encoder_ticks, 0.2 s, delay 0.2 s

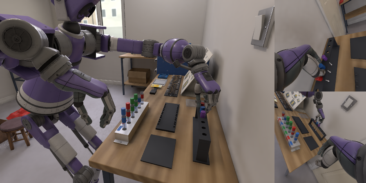R joints 97 101 -61 138 -88 54 -171, 376 -286 984, 0 0 -100, 87 50 0, 19, tips 15 30 125, 21 64 125, 4 64 125, -12 64 122. L joints 111 21 -81 66 84 -55 -8, 657 11 909, 0 0 -100, -64 77 0, 13, tips 15 -27 124, 15 -67 125, 7 -44 74, -10 -40 66. Torso joints 380. Base. Camera 588 -564 1190, -31 88 -37, 95 32 -2
3155,3203,1352,3615,1047,2664,106,19,15,30,125,21,64,125,4,64,125,-12,64,122,3310,2290,1132,2797,3009,1421,1959,13,15,-27,124,15,-67,125,7,-44,74,-10,-40,66,380,0,0,2048

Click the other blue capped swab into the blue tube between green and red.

3155,3203,1351,3615,1047,2664,106,19,15,29,125,21,64,125,4,64,125,-12,64,122,3311,2292,1129,2803,2999,1423,1979,6,15,-32,124,15,-62,125,7,-43,74,-10,-41,65,380,0,0,2048
